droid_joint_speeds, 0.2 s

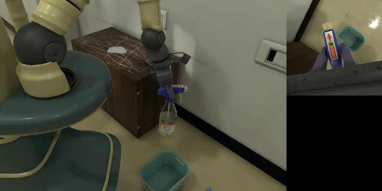R joints -52 46 -23 139 -14 -19 52, 403 172 476, 34 0 -94, -1 -100 0, 32. Torso joints 330. Camera 312 -465 973, -2 78 -63, 100 2 0

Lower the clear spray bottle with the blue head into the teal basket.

[0.37, 0.58, 0.04, -0.16, 0.18, -0.34, 0.13, 1.00, 0.000]
